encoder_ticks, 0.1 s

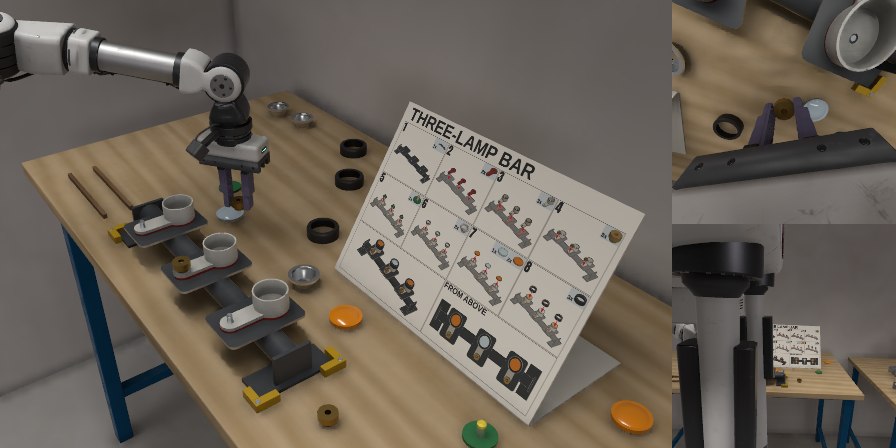R joints -66 98 98 108 84 80 106, 709 105 76, 0 -1 -100, -56 83 -1, 26. Torso joints 683. Base. Camera 216 -856 711, 50 68 -54, 80 -59 -1
1296,3162,3162,3274,3008,2957,3249,26,683,0,0,2048

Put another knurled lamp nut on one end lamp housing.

1296,3161,3161,3273,3008,2957,3250,0,683,-8,-21,2048
